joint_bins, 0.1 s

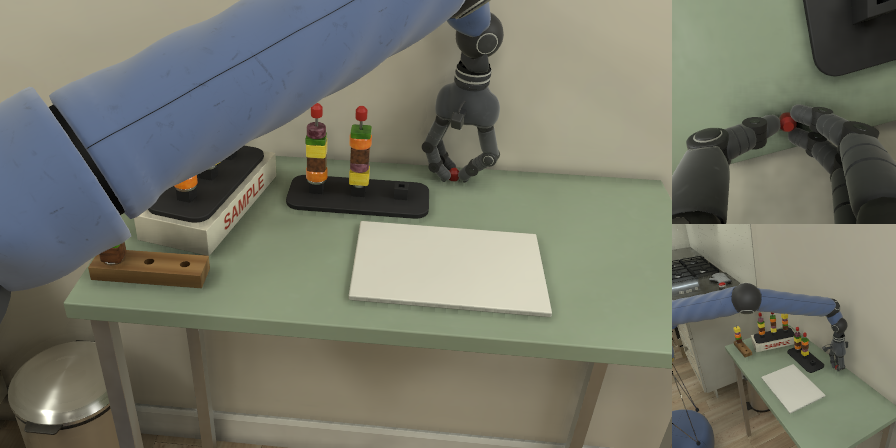R joints -59 128 27 64 -59 33 37, 829 -784 20, 7 2 -100, 43 90 5, 10, tips 0 -16 173, 15 17 176, -15 16 176. Torso joints 605. Base. Camera -336 -565 674, 83 0 -56, 1 -100 1

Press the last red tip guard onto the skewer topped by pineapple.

129 127 128 130 128 125 130 0 128 129 128 128 126 127 128 126 127 128 128 128 128
